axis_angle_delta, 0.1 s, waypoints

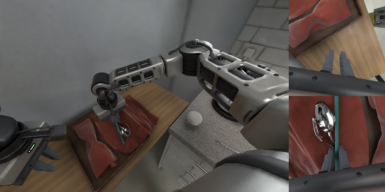R 406 -7 24, 0 1 -100, -32 95 0, 12. L 281 172 113, 0 0 -100, -93 36 0, 16. Base. Head -22 45. Camera 115 -30 444, 66 -27 -71, -37 -93 0

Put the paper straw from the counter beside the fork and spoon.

right position: 0.0 0.0 0.0; gripper: 1.6
base: 0.0 0.0 0.0
head: 0.1 0.0
